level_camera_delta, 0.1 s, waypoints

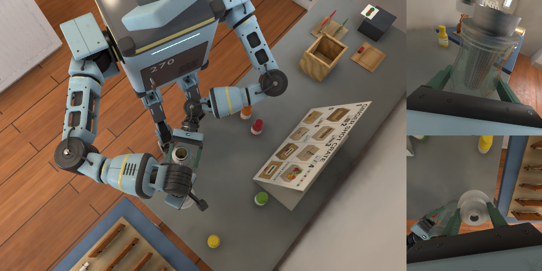R -66 1001 184, 0 100 0, -45 0 -89, 56. L -76 1119 330, -19 34 -92, -98 0 20, 93. Base. Camera 1219, 0 93 37, 100 0 0

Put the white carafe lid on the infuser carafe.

R497467529500488500490 L500500500500500500491 B501501500
